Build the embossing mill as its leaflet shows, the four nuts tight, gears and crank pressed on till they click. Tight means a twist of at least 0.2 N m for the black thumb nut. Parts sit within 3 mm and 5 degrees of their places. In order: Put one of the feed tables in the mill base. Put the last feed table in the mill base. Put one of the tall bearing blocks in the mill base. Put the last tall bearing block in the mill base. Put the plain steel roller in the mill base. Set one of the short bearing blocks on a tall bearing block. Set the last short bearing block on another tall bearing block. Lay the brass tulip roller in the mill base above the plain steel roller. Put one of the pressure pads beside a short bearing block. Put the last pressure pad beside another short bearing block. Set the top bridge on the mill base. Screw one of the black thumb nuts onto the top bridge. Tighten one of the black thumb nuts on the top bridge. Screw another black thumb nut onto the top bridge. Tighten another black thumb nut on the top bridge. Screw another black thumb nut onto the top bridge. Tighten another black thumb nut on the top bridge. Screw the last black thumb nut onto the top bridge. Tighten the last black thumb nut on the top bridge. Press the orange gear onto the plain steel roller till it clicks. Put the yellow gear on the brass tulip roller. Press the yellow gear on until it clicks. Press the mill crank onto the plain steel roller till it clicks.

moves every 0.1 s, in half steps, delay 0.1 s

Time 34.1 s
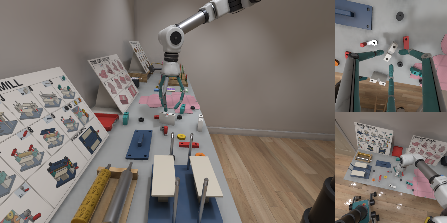C522 R505567432500600500533500594052t500467700i528516699m472516700e574449467

R502532501500502500500
R502550501
R502558501
R503552499
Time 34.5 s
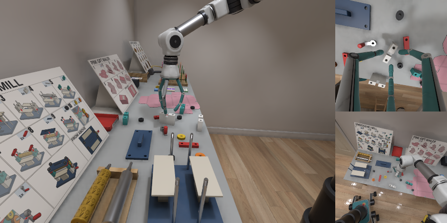C522 R505571433500600500534500594052t500467700i528516699m472516700e573451467

R504542500
hold
R503510499
hold
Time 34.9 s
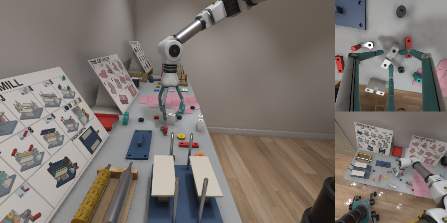C522 R505578433500600500534500594052t500467700i528516699m472516700e570453465

hold
hold
Rt500503500i498499500m503498500
Rt500509500i493496500m508496500
Rt500512500i490494500m511494500
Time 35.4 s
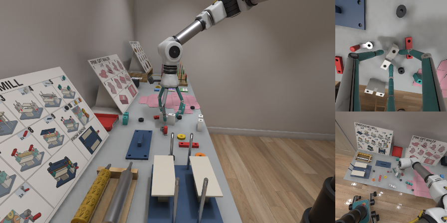C522 R505579433500600500534500594051t500468700i528516699m472516700e570453465

Rt500512500i490494500m511494500
Rt500502500i499499500m502499500
Rt500505498i495497498m506496498
Rt500507497i492495497m508494496
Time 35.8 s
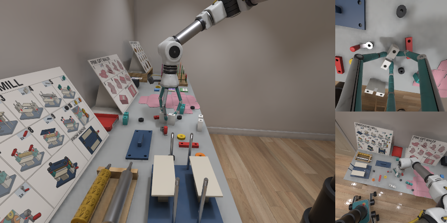C522 R505579433500600500534500594028t500480700i518510700m483511700e570453465

hold
Rt500508498m506495498
Rm504495499
Ri497495499
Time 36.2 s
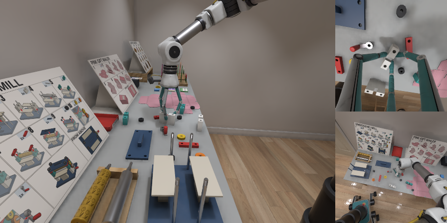C522 R505579433500600500534500594022t500481699i514510698m487509698e570453465

hold
hold
R502472496
R503444490500498500500i497494498m503493498
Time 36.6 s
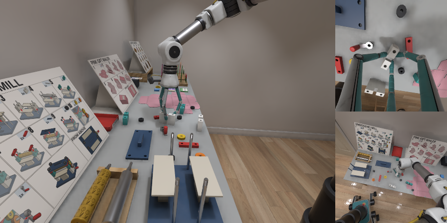C522 R505579433500600500534500594022t500481699i514510698m487510698e570453465

R506414469500496500500
R511400447500492500500
R513408414500488500500i498494499
R516424390500486500500
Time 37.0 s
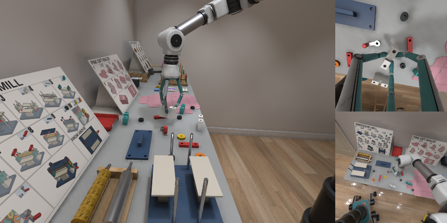C522 R505567428500600500531500595022t500480699i514509698m487509698e573450467

R516440374500484500500
R518448366500484500500i499494499m502494499e455512478
R519452365501482498500e446514469
R519452365502482501500e440512463
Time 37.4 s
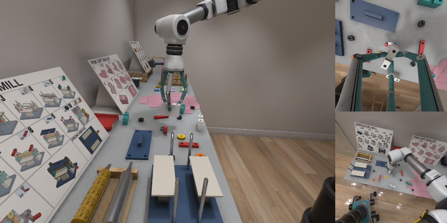C522 R507558409500600500523500597022t500480699i515509698m487509698e570451465

R519452365500482500500
R519452365500482500500
R519452365500482500500
R520454363500482500500m501493499
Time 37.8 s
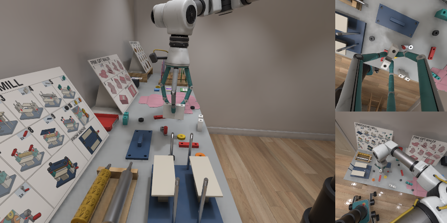C522 R510551387500600500513500599022t500480699i515509698m487509698e560453459

R520454363500482500500
R519454365500482500500
R518456371500484500500
R517462382500484500500t500508498i494497498m506496498
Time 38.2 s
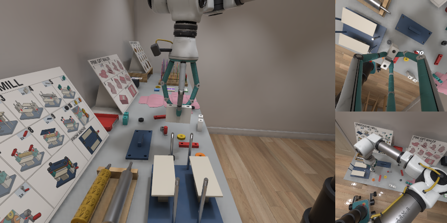C522 R512544366500600500504500600022t500480699i515509698m486508699e547456448

R514480407
R509500437498492499500
R507510465i497495499m505494498
Re495498493
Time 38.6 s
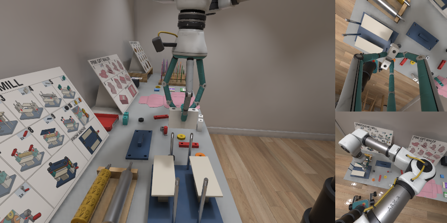C522 R513542352500600500498500600021t500481699i512510698m488510699e538458437

hold
hold
Ri497494498m503494498
hold
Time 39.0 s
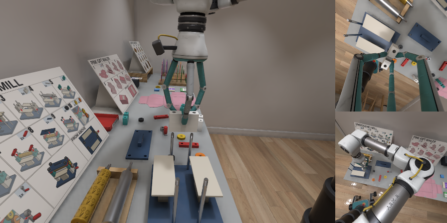C522 R514543351500600500497500600021t500481699i513509698m488509699e537458435

R503498499
R503504499
R505510498501502503500
R504514497i498495499m503493498
